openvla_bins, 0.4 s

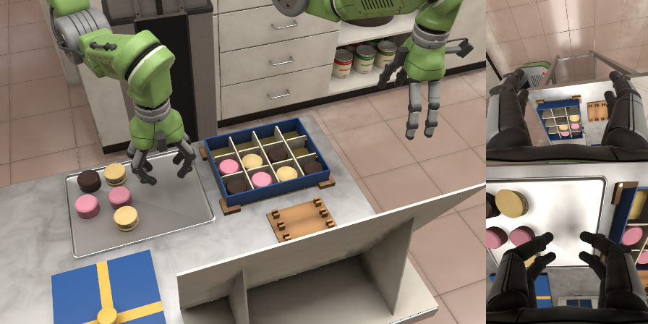R -153 14 895, 0 66 75, 94 -24 22, 40, tips 18 -28 147, 18 28 146, -18 28 147, -18 -28 146. L 316 -111 902, -1 67 75, 16 74 -66, 126, tips 19 73 147, 18 -74 146, -18 -74 146, -18 74 146. Base. Camera 1630, 1 -67 -75

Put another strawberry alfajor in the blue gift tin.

74 142 117 128 128 128 81 128 128 128 128 128 128 128 128 128 128 128 128 128 128 128 128 128 128 255 128 128 128 128 128 128 128 128 128 128 128 128 128 128 128
